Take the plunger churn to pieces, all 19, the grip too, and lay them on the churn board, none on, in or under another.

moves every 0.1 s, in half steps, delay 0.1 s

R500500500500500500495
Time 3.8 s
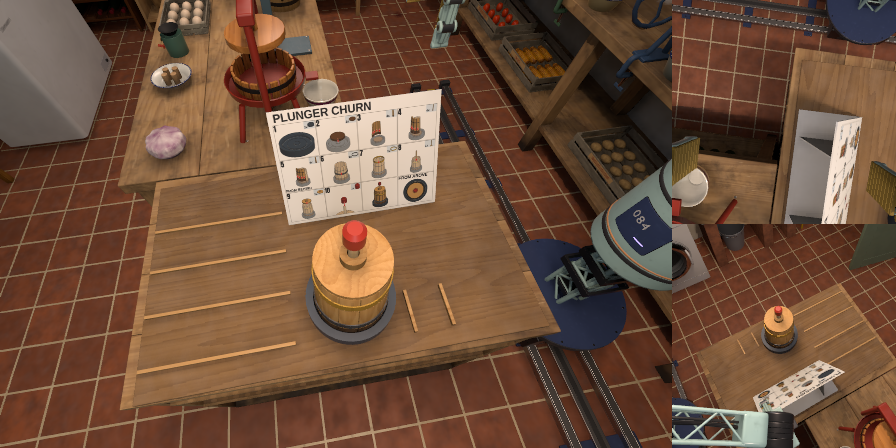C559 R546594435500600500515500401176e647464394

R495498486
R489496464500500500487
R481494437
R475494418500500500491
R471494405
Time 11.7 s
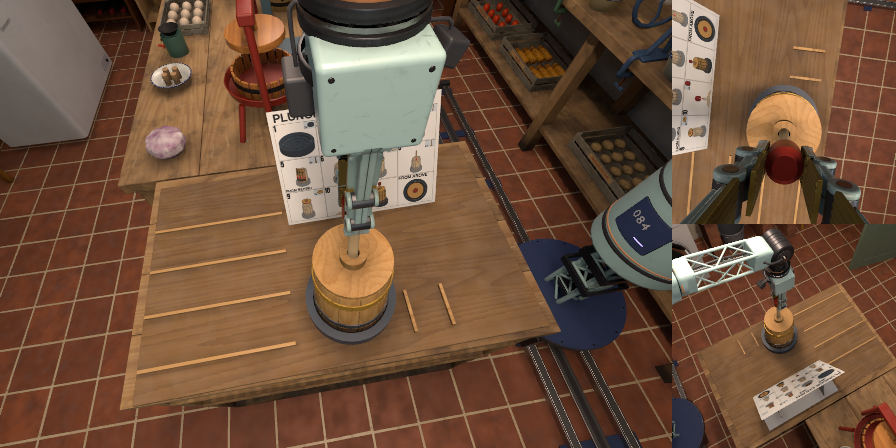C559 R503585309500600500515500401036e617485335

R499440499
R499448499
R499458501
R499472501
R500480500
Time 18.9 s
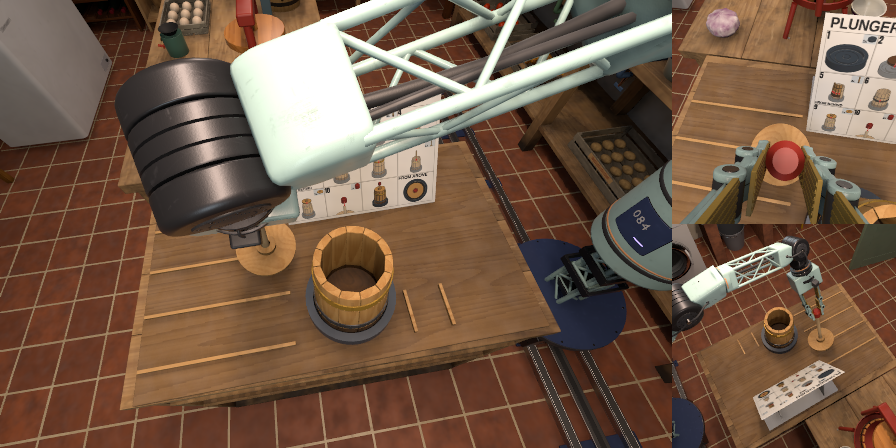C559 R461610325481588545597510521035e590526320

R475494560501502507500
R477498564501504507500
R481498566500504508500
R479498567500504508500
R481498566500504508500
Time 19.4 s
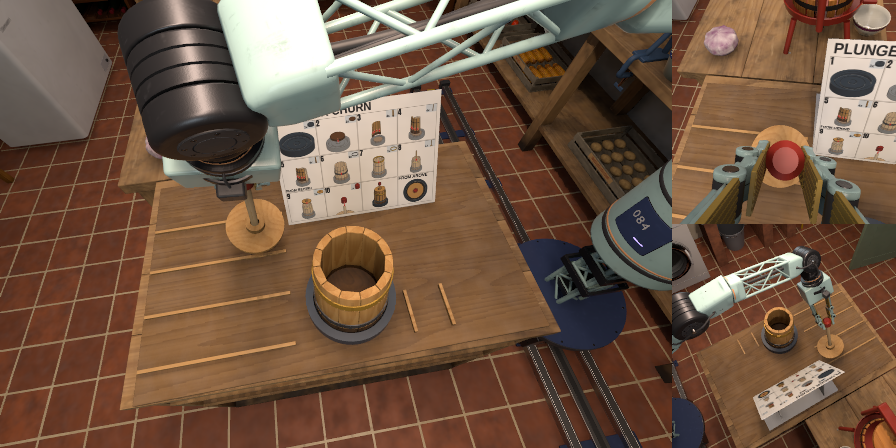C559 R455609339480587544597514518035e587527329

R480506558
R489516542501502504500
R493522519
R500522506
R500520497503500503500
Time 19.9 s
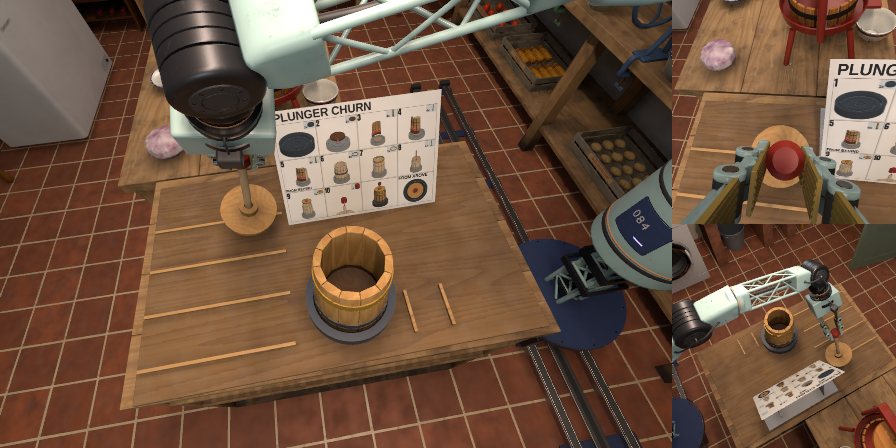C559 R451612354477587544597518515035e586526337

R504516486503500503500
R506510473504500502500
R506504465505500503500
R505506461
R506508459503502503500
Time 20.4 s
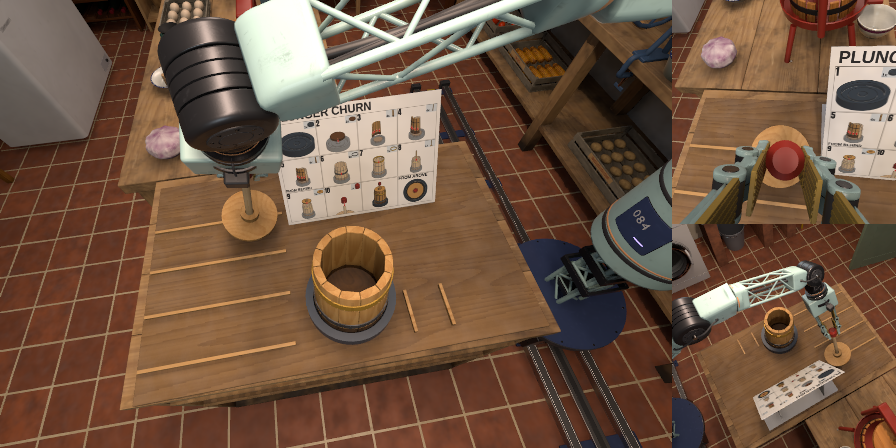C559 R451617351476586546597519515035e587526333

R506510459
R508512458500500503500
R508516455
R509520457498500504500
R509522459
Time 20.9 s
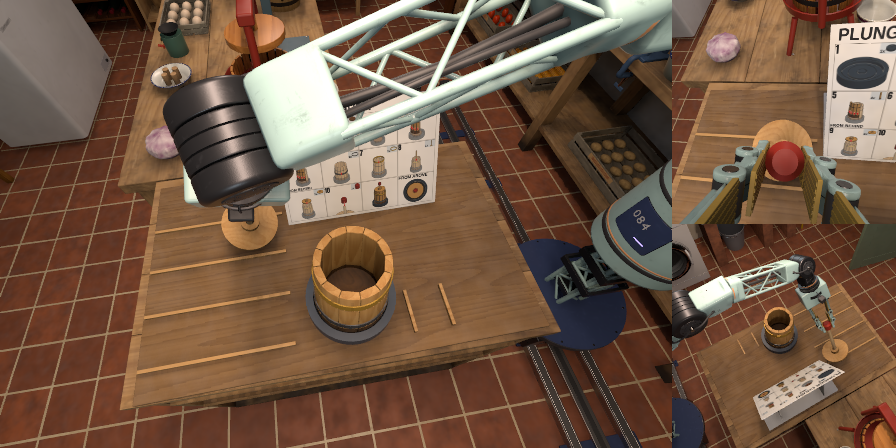C559 R453619339474584548596522515036e588526326

R509522468497500503500
R504520478497498503500
R502516490
R499514499496500501500
hold
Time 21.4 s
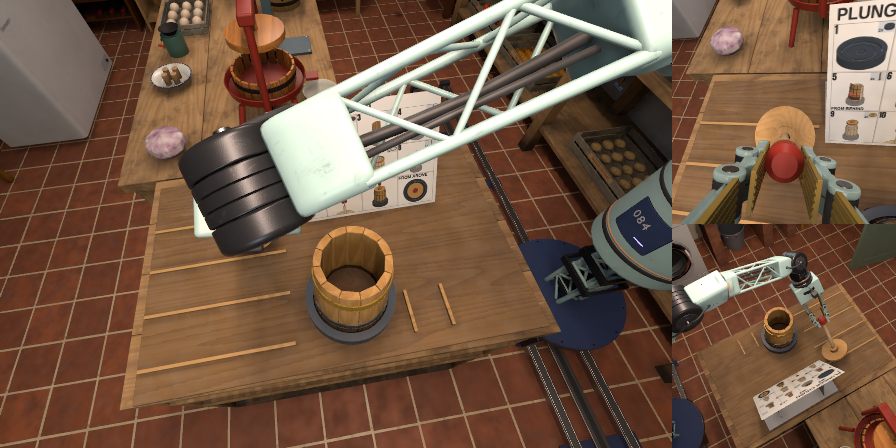C559 R455621331472583548596524515035e590525321

hold
R504512486
R509514468
R511520447501500504500
R512528436503500506500
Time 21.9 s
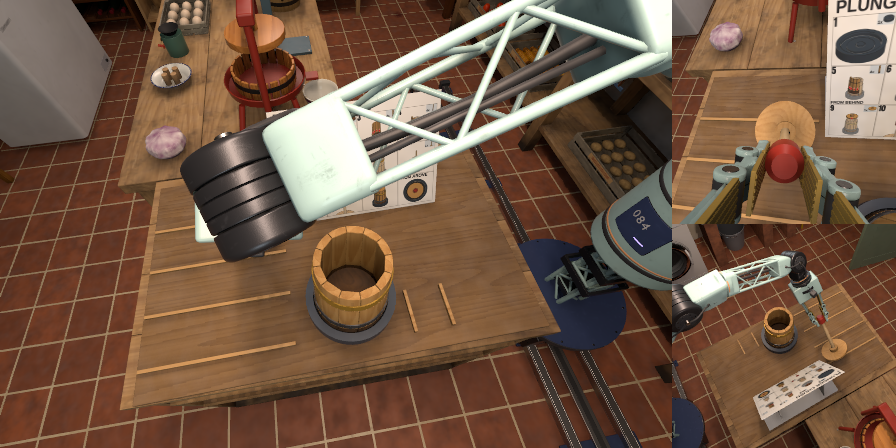C559 R456622329472584547596524515035e591525320

R508532428
R505534428501500504500
R502538431501500504500
R500542431501500504500
R497548433501500504500
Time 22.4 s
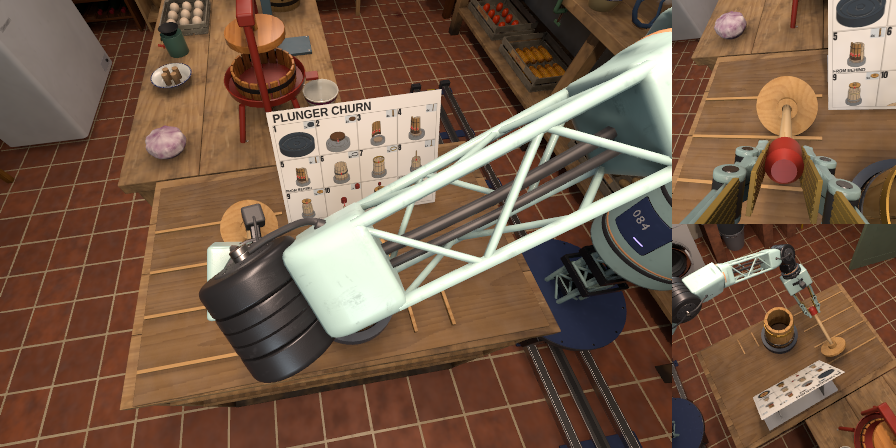C559 R458630311469581550595527514036e591532308

R496550439501500504500
R496556445501500507500
R494560449500500508500
R491564454501500510500
R487566458500498508500
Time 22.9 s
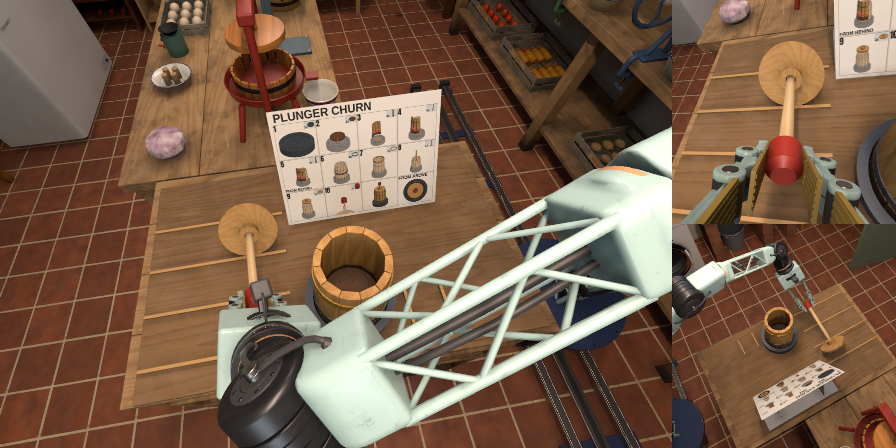C559 R457644295466578552594531514036e589546296

R482568462500498508500
R481568466500498508500
R479570468497498508500
R478570469497498508500
R480560475
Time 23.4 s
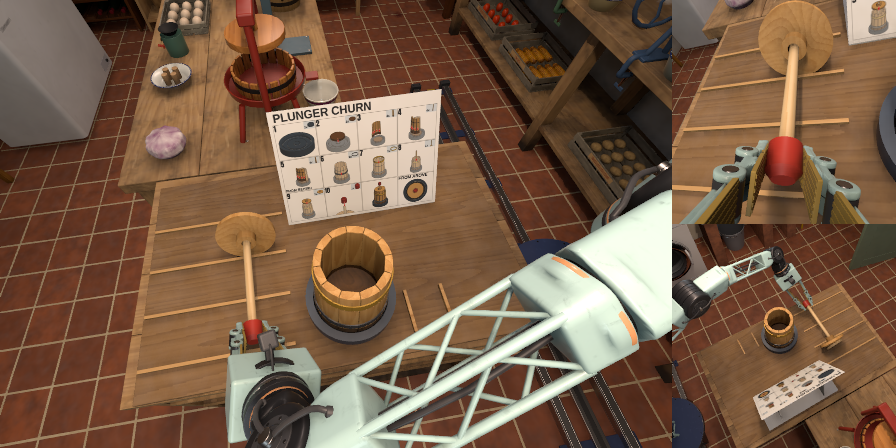C559 R453663283461575553592538514036e587564289

R484544482497500505500
R491522492
hold
hold
hold
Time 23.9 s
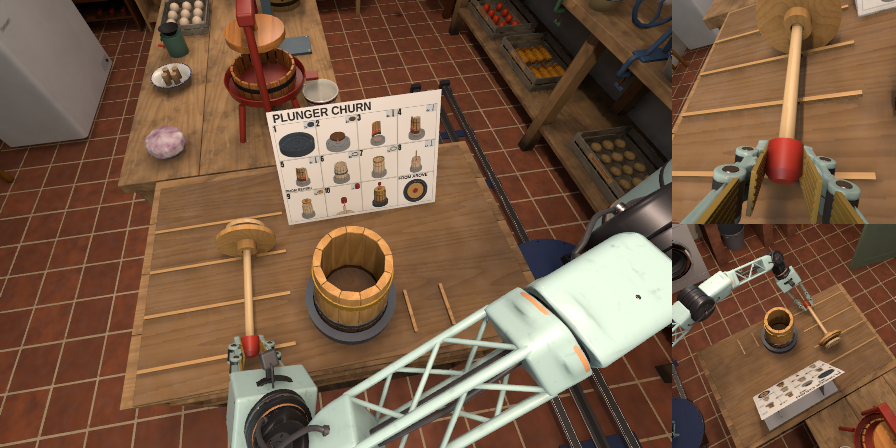C559 R450673279458574553590541514035e586576287

R499500499
R500500494
R500500492
R502500490
R502500490
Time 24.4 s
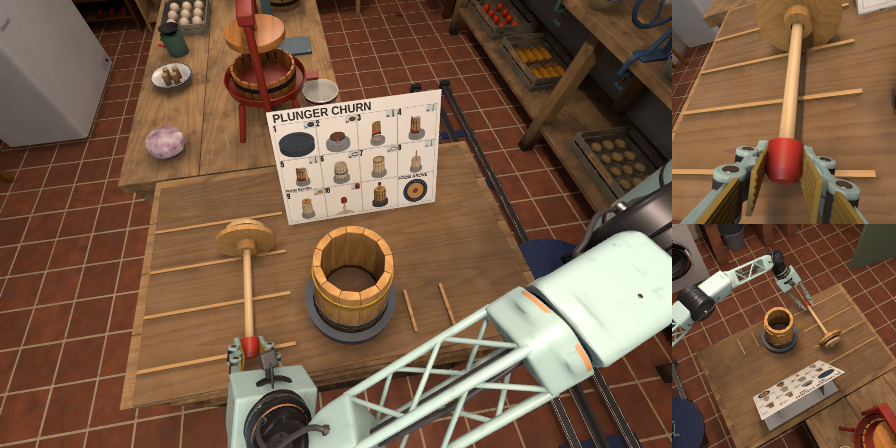C559 R450673278458574552590541514035e586576286

R502500490
R501500489
R499500490
R501500489
R503502489
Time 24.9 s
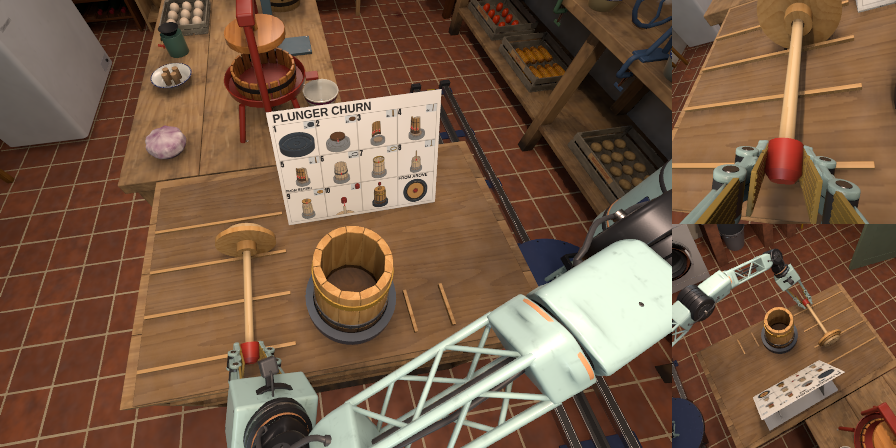C559 R450673276458575552590541514035e586579285

R503502489
R503498489
R503498489
hold
hold
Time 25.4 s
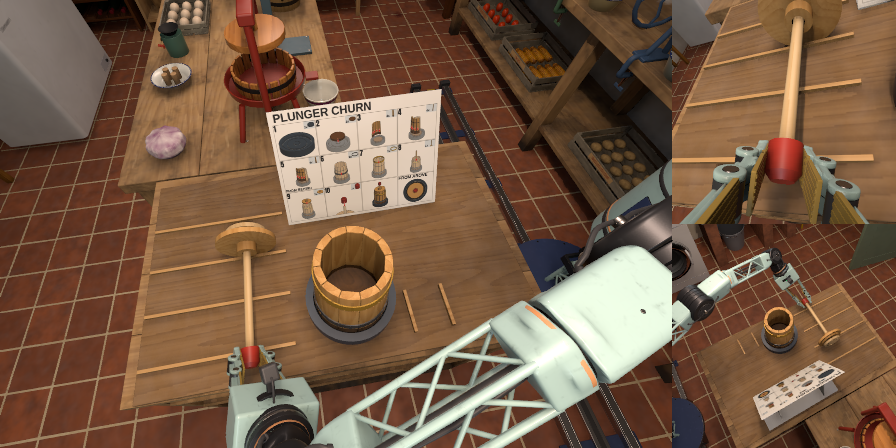C559 R451672273458574552590541514035e587579284

hold
R500500500
hold
R500504500
R500506500
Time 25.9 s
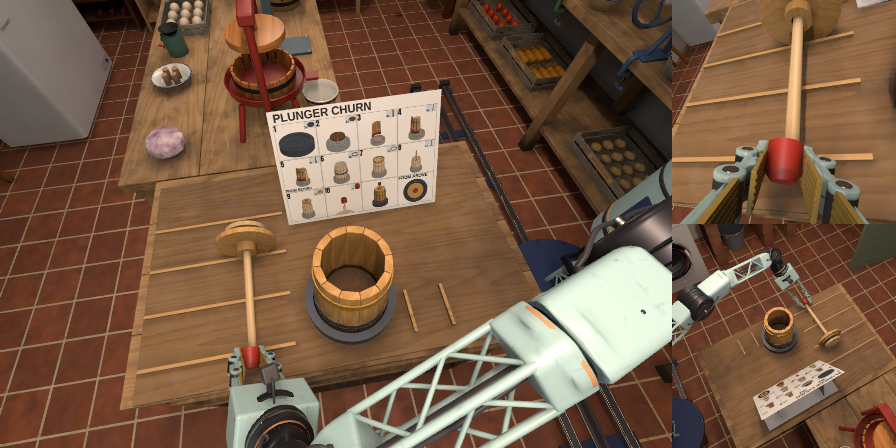C559 R451673274458575552590541514035e587580284

R499510499
R499514499
R500518500
R500518500
R500518497
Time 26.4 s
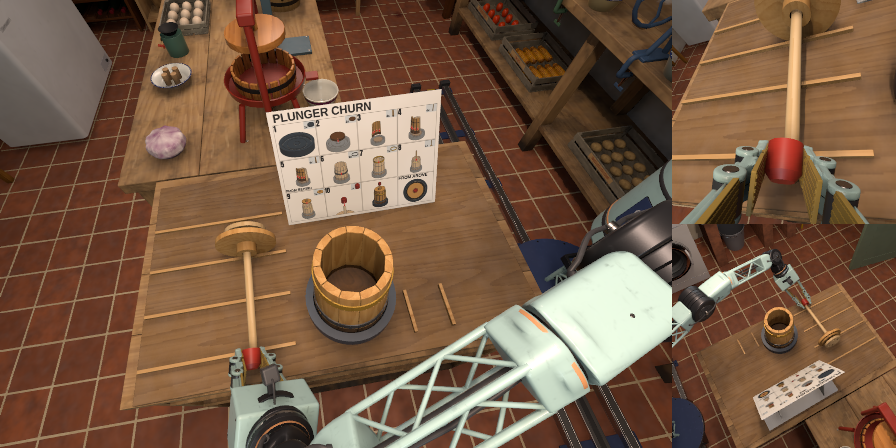C559 R450676274458575552590541514035e586583284

R500518494
R500514494
R500506492
R504498486
R505492479
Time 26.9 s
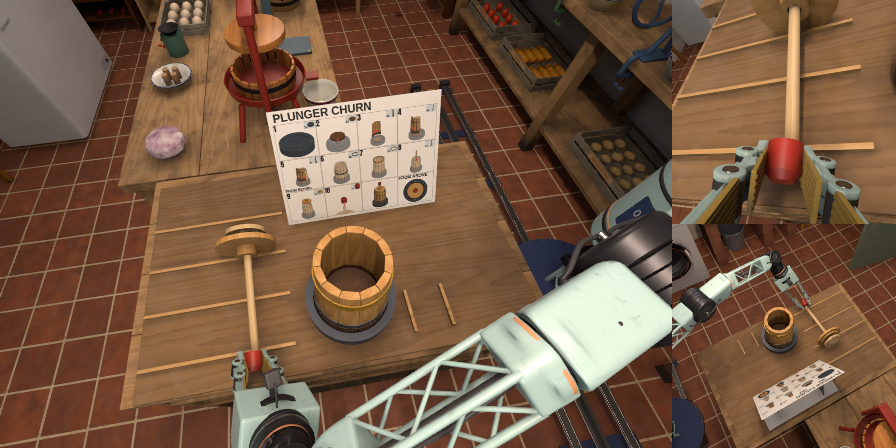C559 R451679273458574553590541514035e586587283

R510476472
R513456472
R516446475
R514456482
R508474488
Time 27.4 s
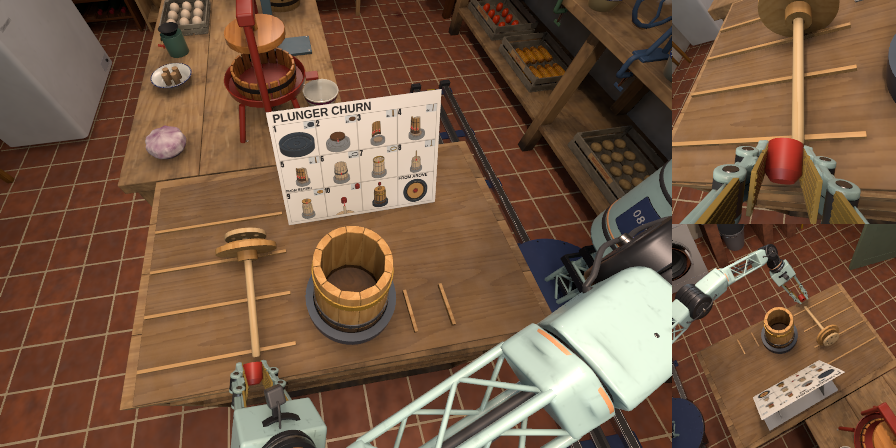C559 R453671266458574552590542514035e589581280

hold
hold
hold
hold
R522490494497498497500
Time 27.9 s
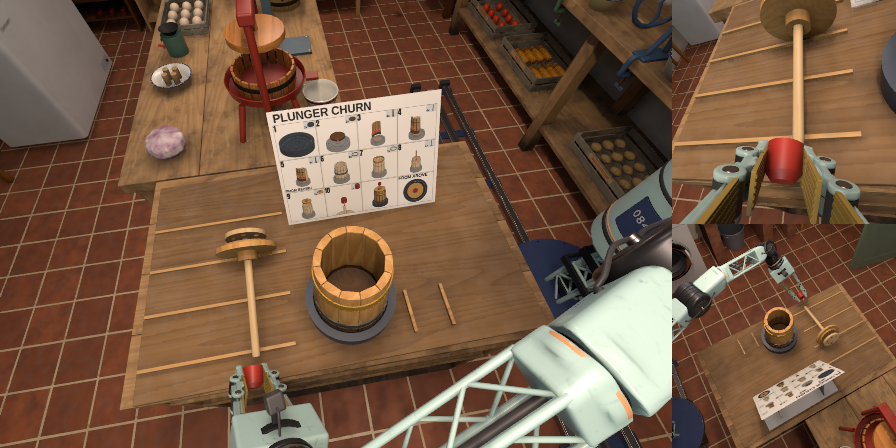C559 R454668264458575552590541514035e589580279

R546482491492496494500
R564470488488494492500
R572470487485494489500
R579470489484496485500
R584468489481496482500
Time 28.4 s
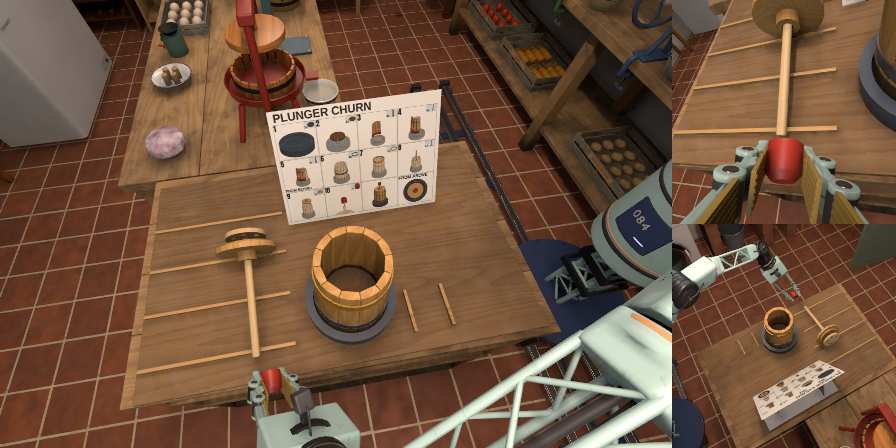C559 R466664262457578546590540516035e596553280

R590470492480496480500
R595474495478496482500
R599478500477494480500
R600482507476492479500
R600488513476490476500
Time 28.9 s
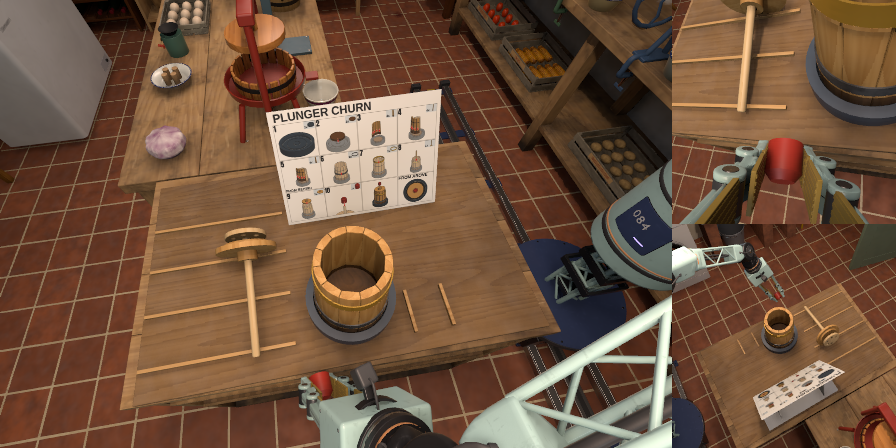C559 R491657259462588530592534517035e608520287

R598494517474490475500
R597498518473490476500
R595498519473490476500
R592498519474490477500
R592500519474490477500
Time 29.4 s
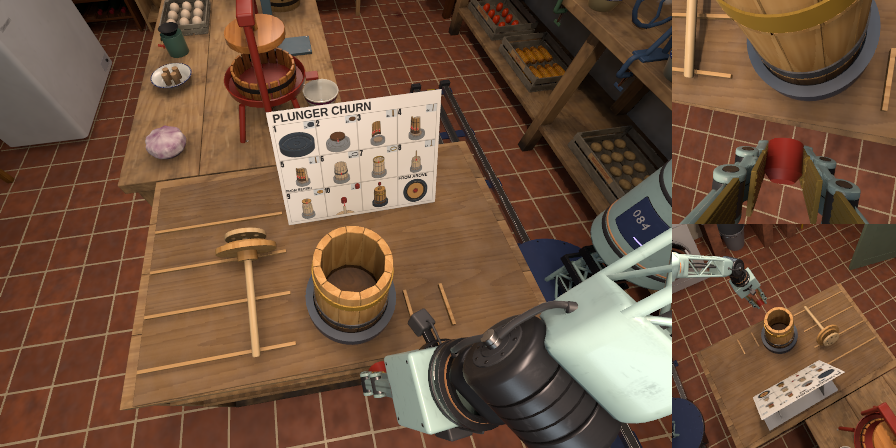C559 R516656263472596509595525520035e619497301

R591500521474490477500
R585502520474488477500
R575506521473488476500
R565510525472488477500
R556510530473488479500
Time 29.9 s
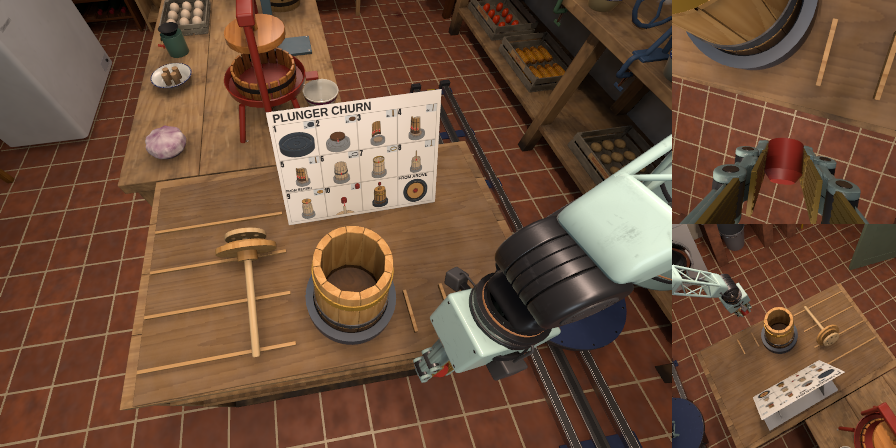C559 R543657268489598483595515526035e624485314

R549514531473486479500
R542516532473486479500
R535518533473488482500
R531520534473488482500
R529520536473488482500
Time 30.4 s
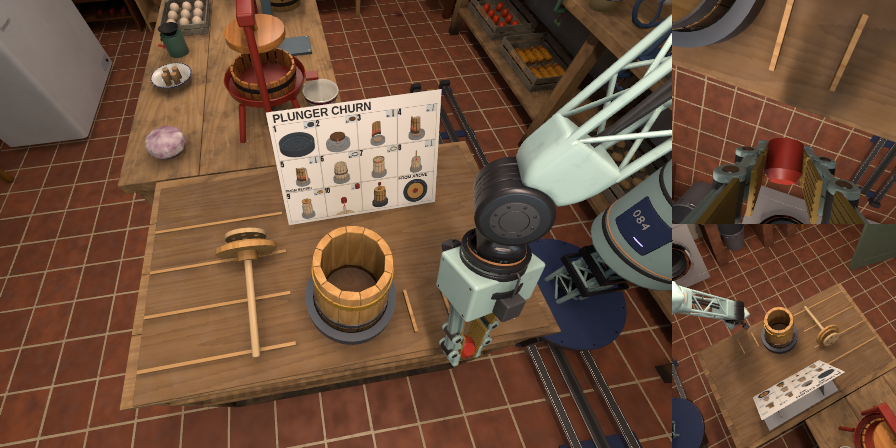C559 R556660276506593464594507533035e617487329

R528522537473488482500
R526522538473488482500
R526522538473488482500
R526522538471488483500
R526526538473488484500
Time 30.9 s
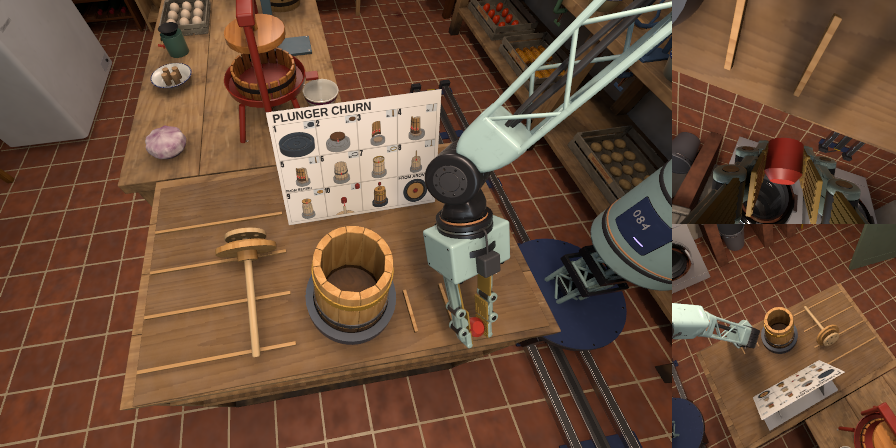C559 R566666287525579444590501543035e604497343

R525530540474488483500
R522536537477490483500
R514542525484492488500
R508544512490496495500
R503540503
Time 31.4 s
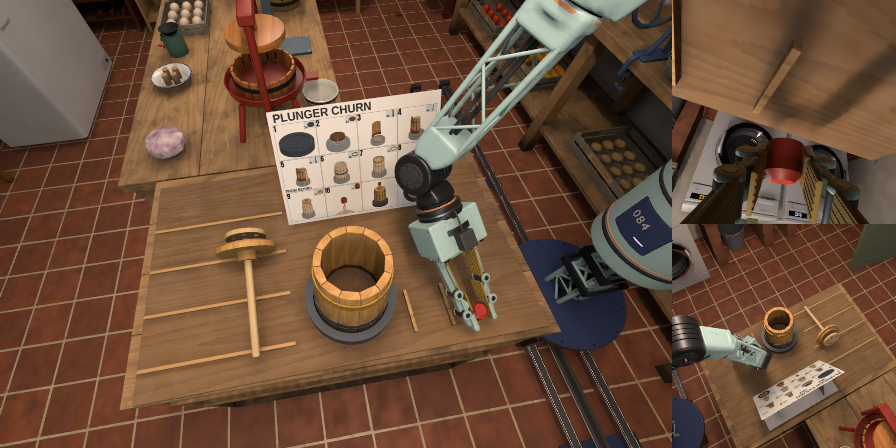C559 R573674296540561432586500551035e590516356

R500532500
R500524500
R500518500
hold
hold
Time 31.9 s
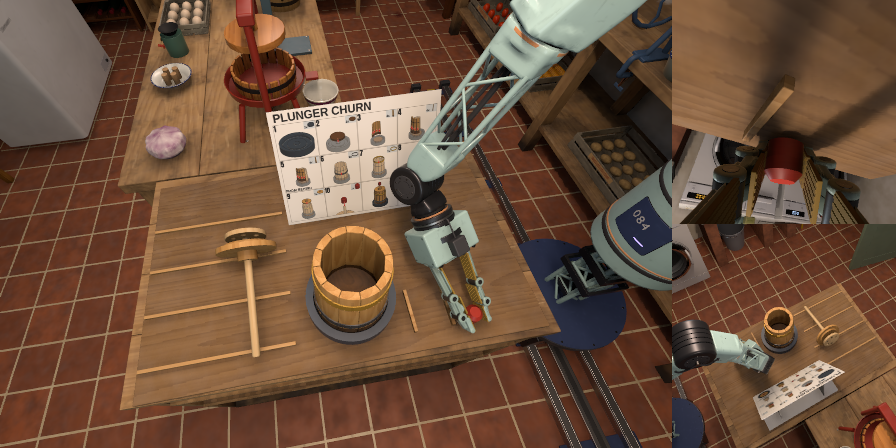C559 R573682297541560431586500551035e586523356

R499504501501500501514
hold
hold
hold
hold
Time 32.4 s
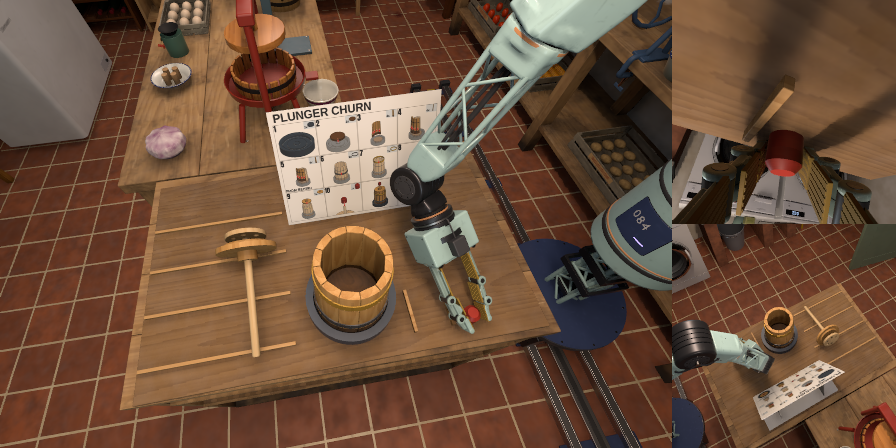C559 R573682297541560431586500551047e586523356

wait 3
R499486501
R499464501
R497438500504502502500
R493426493510502505500
R488432478516504509500
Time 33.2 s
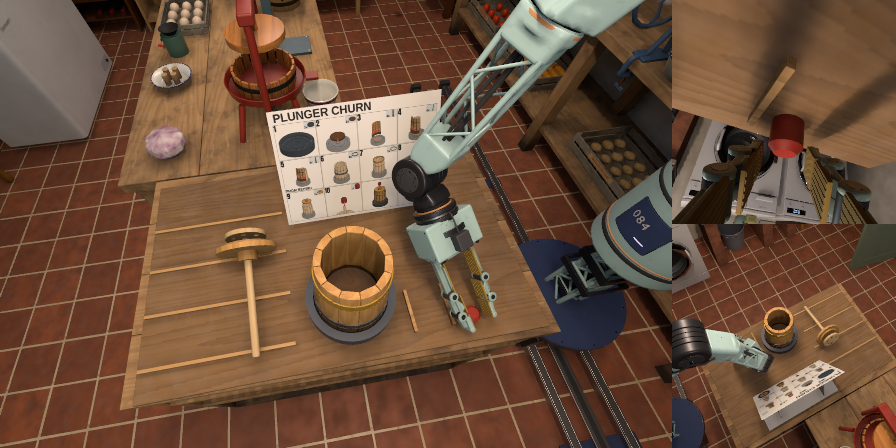C559 R573675297540561432586500550050e590516356

R484450464523508514500
R481468458526508514503
R480474456527508516503
R480478456527508516503
R481476458526510517503
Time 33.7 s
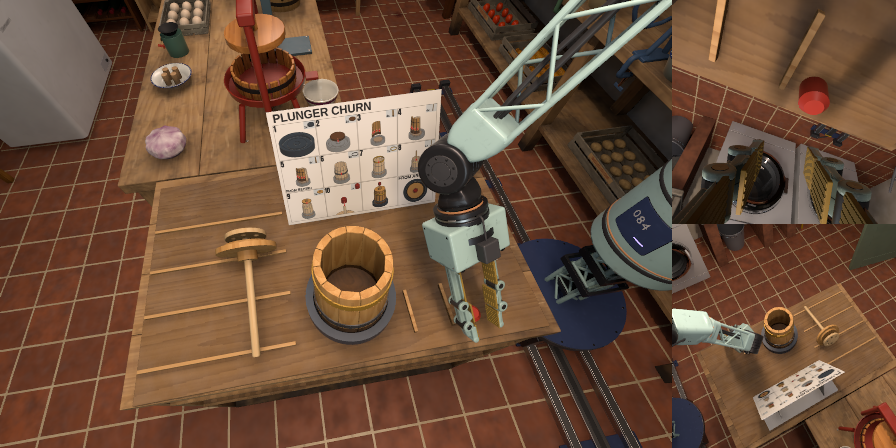C559 R569663289529576442589500546050e606496344

R477478459527510518495
R473478457529510517493
R466478456530510519500
R458482459529510520500
R451484463529510520500
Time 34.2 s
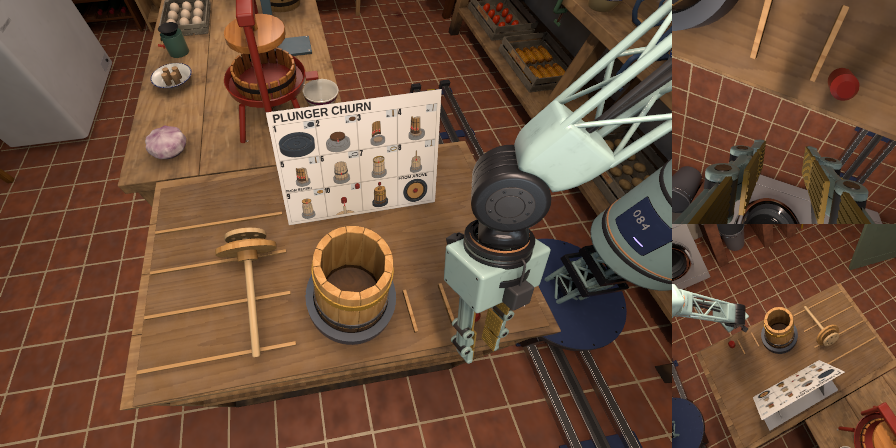C559 R562657278513591461592503538046e620484328

R438486467530510519500
R422490470531510520500
R408496472530510521500
R398500479530510521500
R395502484530510521500
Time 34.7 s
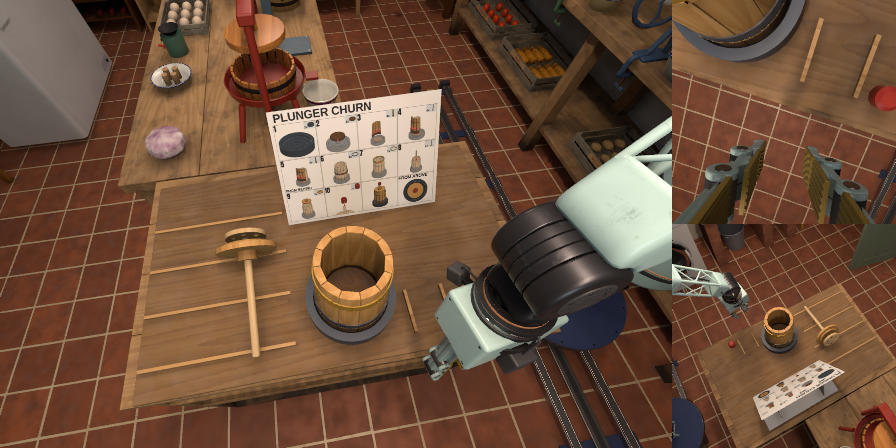C559 R546653269496599486595508531046e624486313

R392500484530510521500
R390500485530510521500
R390500485528510523500
R392502487528510523500
R392504487528510523500
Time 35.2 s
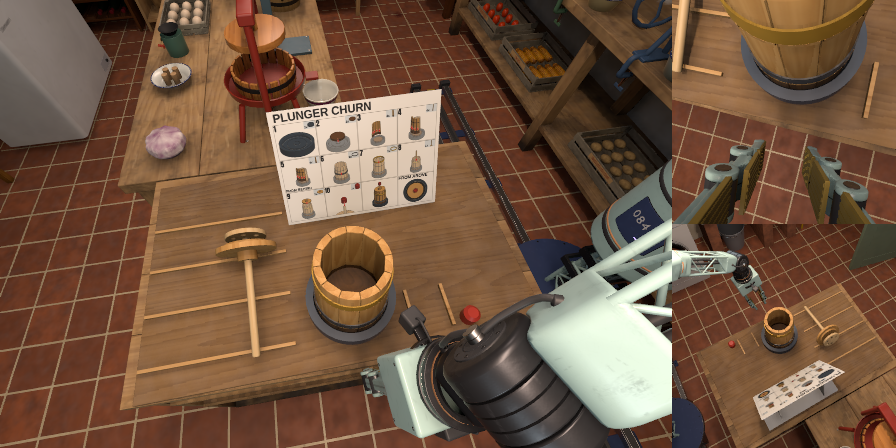C559 R515652264481597514596515525046e616501299

R390506491530510521500
R392510503528508523500
R394516517528506523503
R400522536524506521503
R405528550522504518497
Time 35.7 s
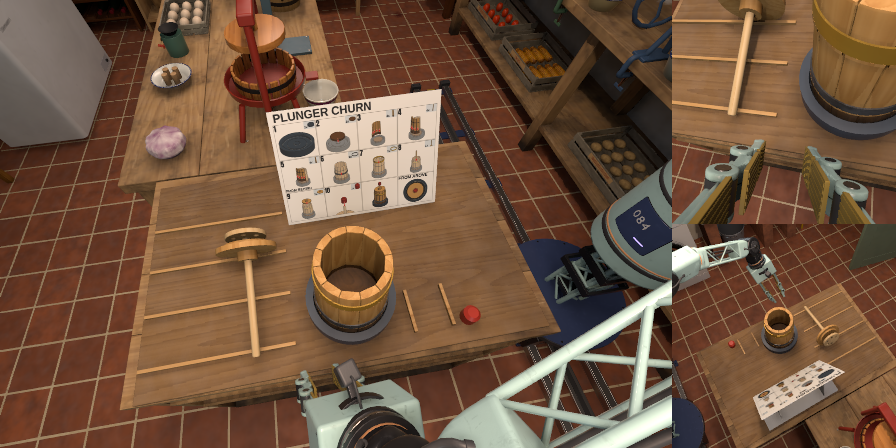C559 R487653263470588538595523522046e604528286

R413534565518504517500
R421536571515502514492
R425538578514502512500
R426540577511502512500
R432542571509500510500
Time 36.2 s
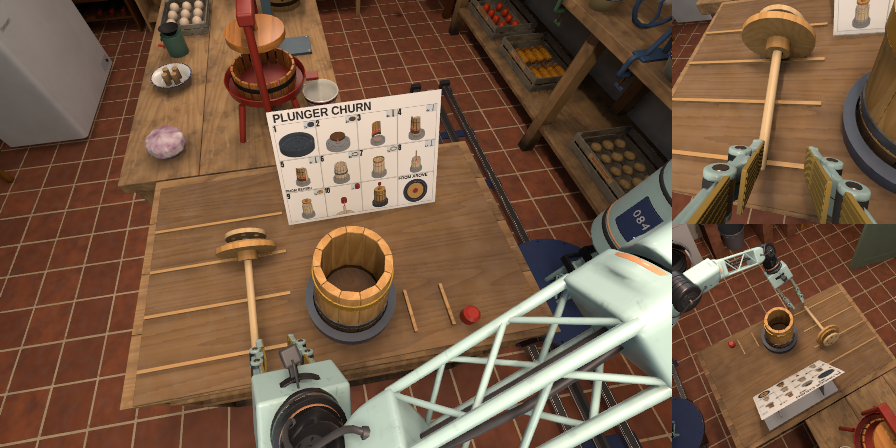C559 R464661278465579550594528521049e592552288

R441542566509500508500
R455542554
R468542545505498506500
R477538537
R481538530
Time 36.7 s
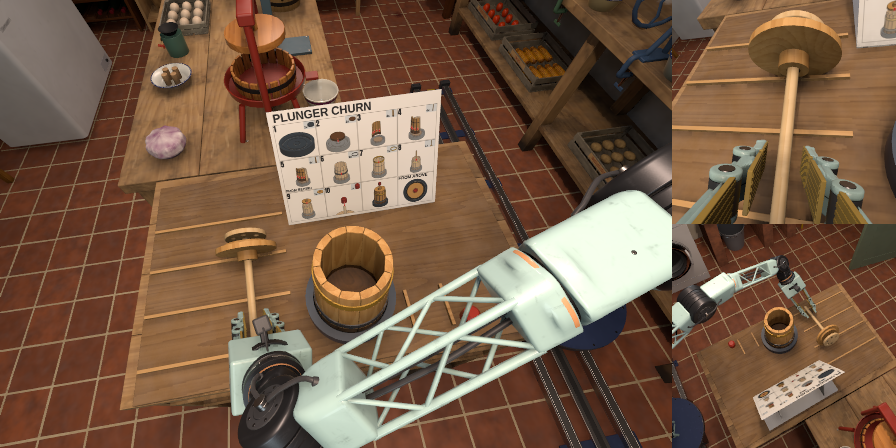C559 R451671293463575555593531521041e584569294

R484534525
R489522518
R494512508
R497506503500500500500
hold
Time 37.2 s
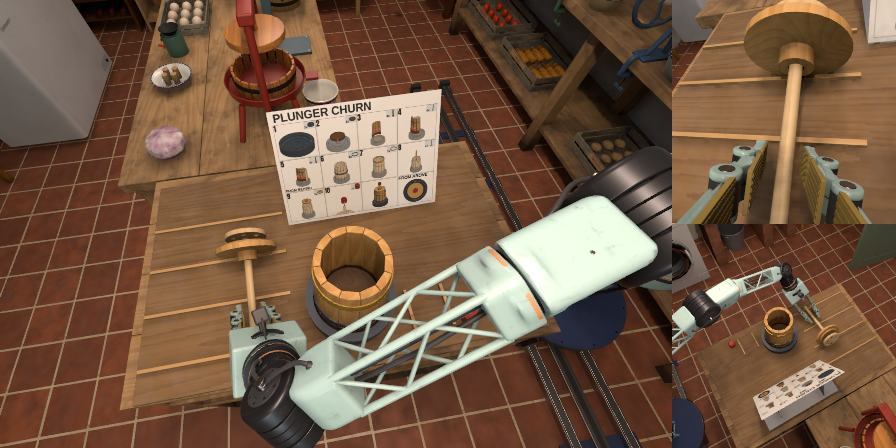C559 R447678298462574555592532522041e581575296

hold
R501500501500500500460
hold
hold
hold
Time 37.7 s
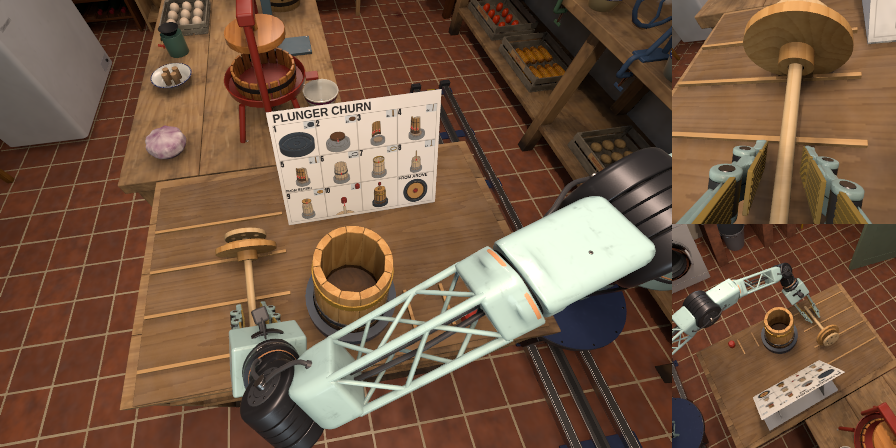C559 R447679299462574555592532521041e581575296

hold
hold
hold
hold
R500486506492500500500
R497472511483500499500
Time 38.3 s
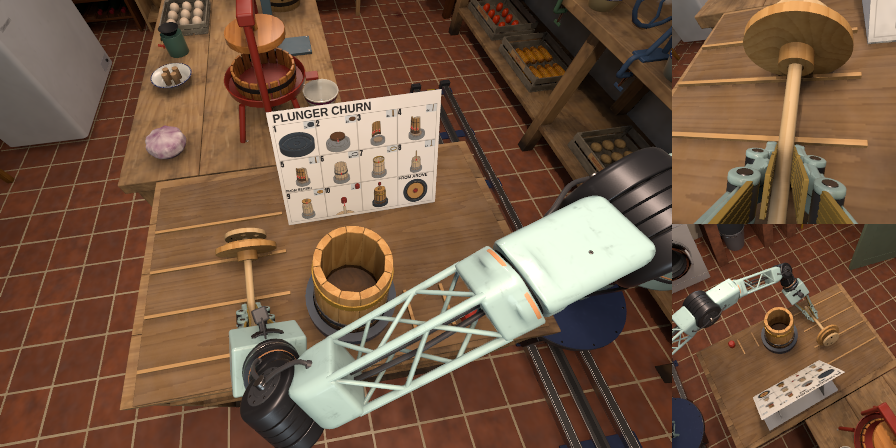C559 R447678299462574555592532521016e581575296

R496456520470500497500
R495448521463500495500
R496442528459500494500
R495442531458498495500
R495446537458500495500
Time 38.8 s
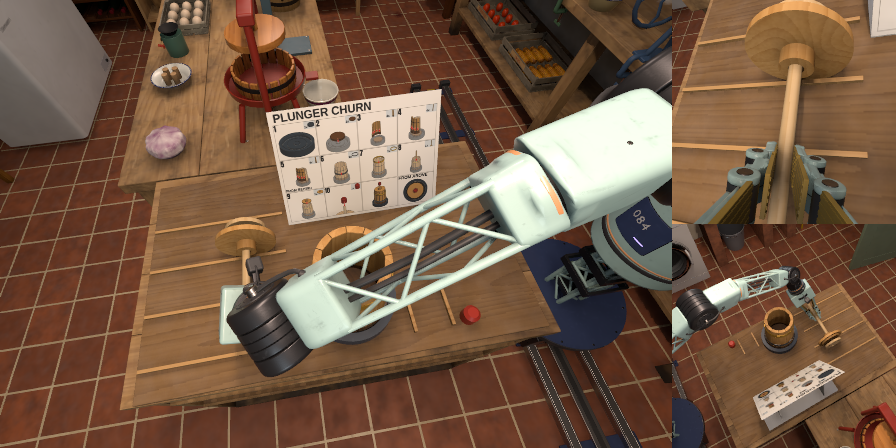C559 R446667304463587533593535512016e582553309

R495446539459500496500
R493450544459500496500
R492452545460500498500
R490452546460502498500
R490456546462502499500
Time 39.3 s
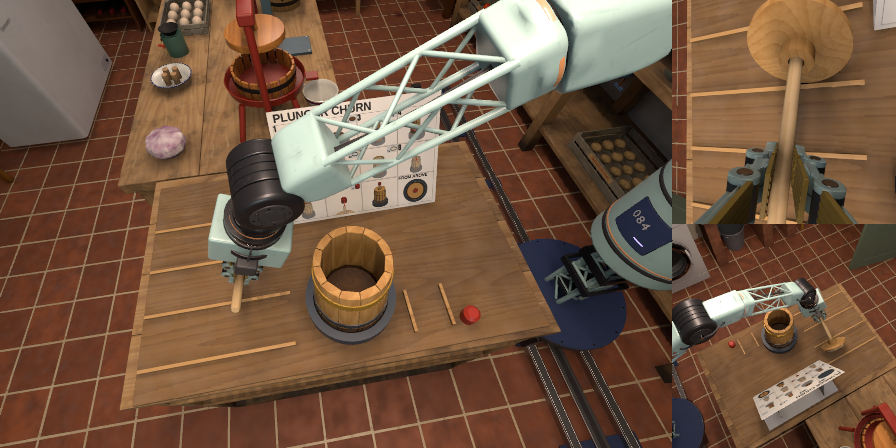C559 R444654315465594501593535498016e583534332

R489458545462504502500
R491460543463504504500
R491464541464504502500
R488466535467506502500
R484468525469508504500
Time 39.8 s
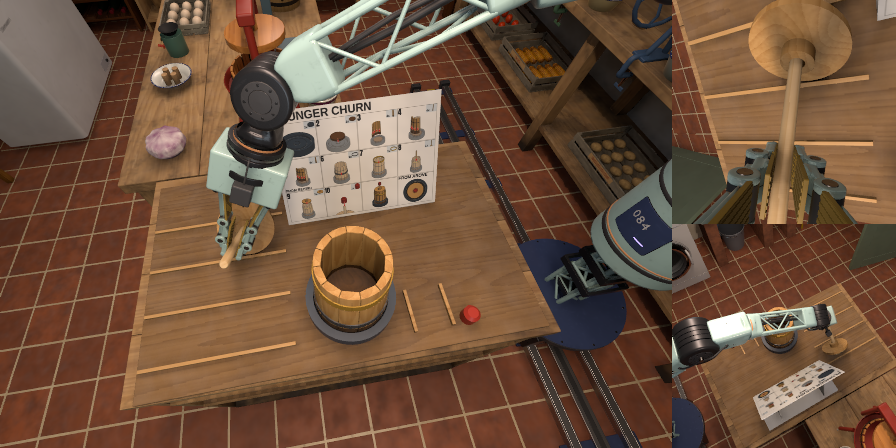C559 R442644326463589472593533482017e584527353

R482470516470510505500
R480470505470510505500
R478474493470512505500
R474476486471514504500
R473474482471514504500
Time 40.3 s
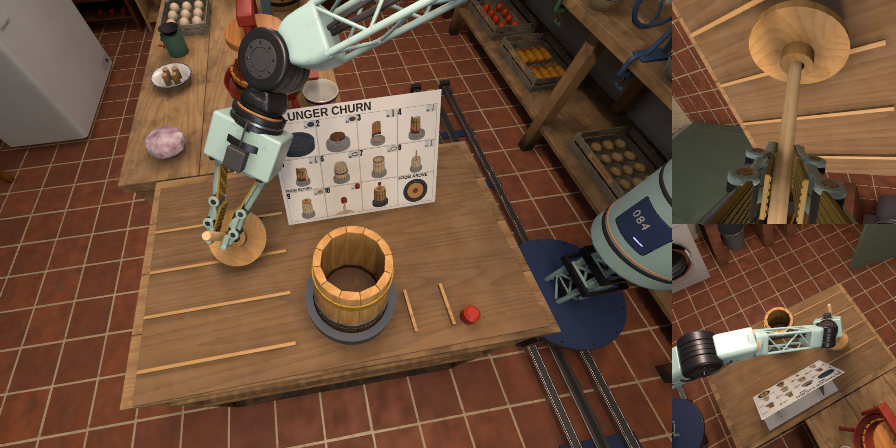C559 R438638327457578454590529467016e584527364

R469474477473514506500
R468476473471516507500
R464482465473518506500
R460486458471518504500
R452492444474518504500
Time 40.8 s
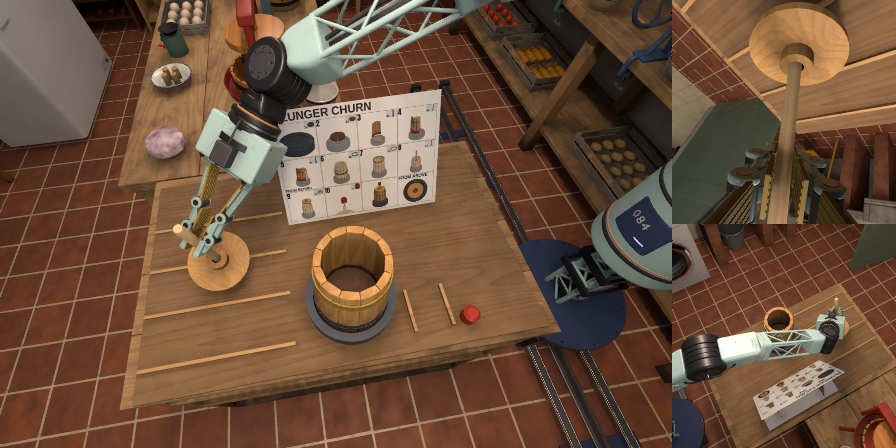C559 R428632320447562442582519446016e582531366

R447496435476518503500
R446504428479518503500
R445508426480518505500
R445508423481518503500
R445508426481518503500
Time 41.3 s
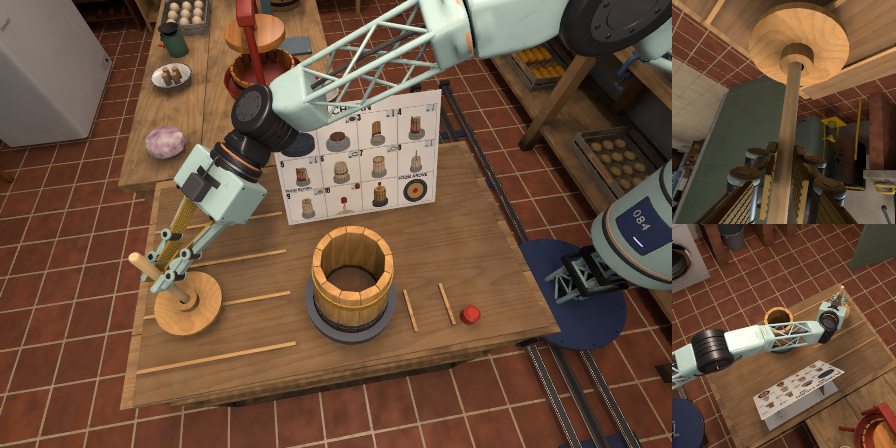C559 R414633302438549439573507432016e576544358

R455506438483516502500
R467502451487512504500
R482498473493508504500
R493498490
hold
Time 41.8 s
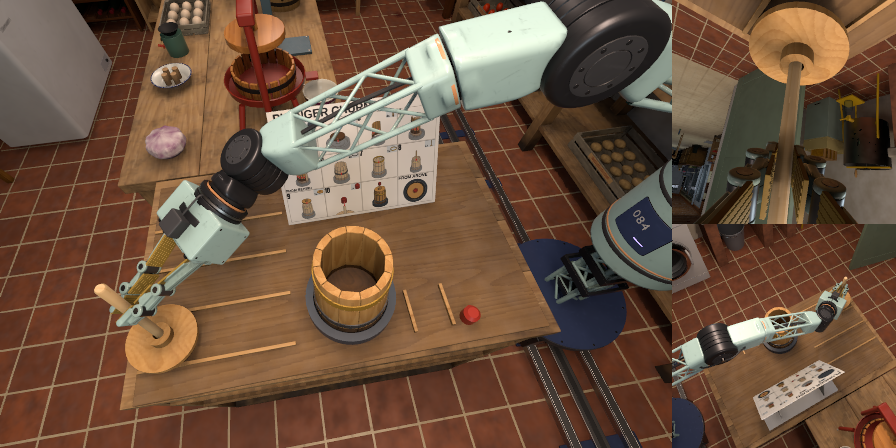C559 R405635289431542441565500424016e573555348

hold
hold
hold
hold
R500502500500500497500
R500504500503500495500
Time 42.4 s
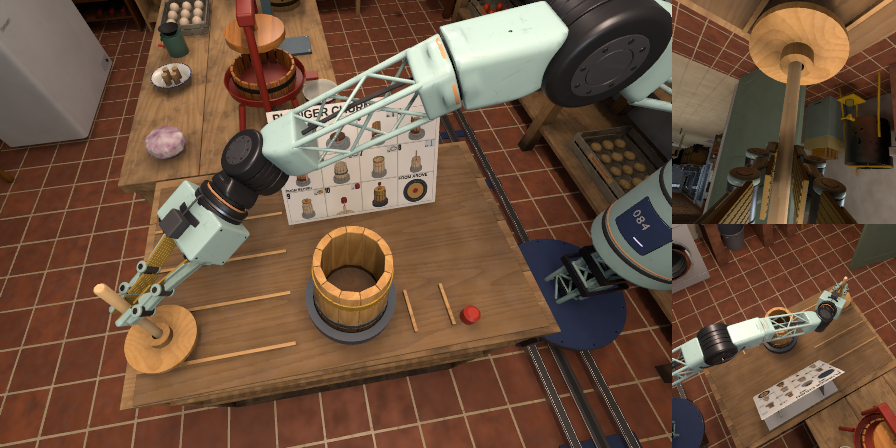C559 R406635289431543441565500424016e573555348

R499506499506500495500
R499508496507500493500
R499514496506500492500
R499518499506500492500
R499518501
